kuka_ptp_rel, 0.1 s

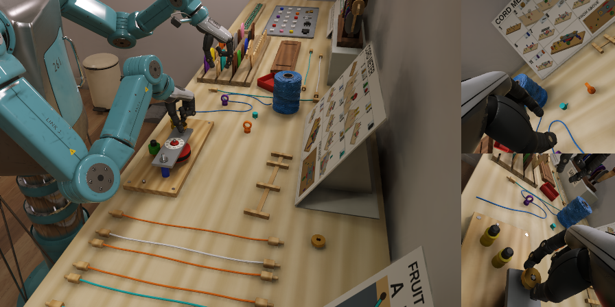R joints 32 14 -52 119 16 -87 25, 401 3 87, 0 0 -100, 81 58 0, 5, tips 1 32 124, 28 59 126, 6 44 69. L joints 46 30 -30 109 36 -89 22, 536 180 175, 0 0 -100, -95 30 0, 17, tips 15 -25 124, 15 -69 126, 7 -44 74. Torso joints 326. Base. Camera 376 -909 643, 14 79 -59, 98 -18 -1

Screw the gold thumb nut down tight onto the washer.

R: GRIP(0.0)
L: GRIP(16.4)
